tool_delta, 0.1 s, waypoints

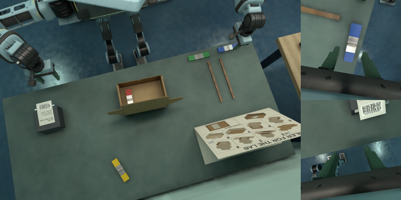R -464 1023 316, 5 99 -16, -97 0 -24, 62. L 456 1117 550, -8 100 -3, -25 1 97, 52. Base. Camera 1986, 1 98 21, 100 -1 0

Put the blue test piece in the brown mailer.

R500499500499501500500 L500504549500500500494 B500500500
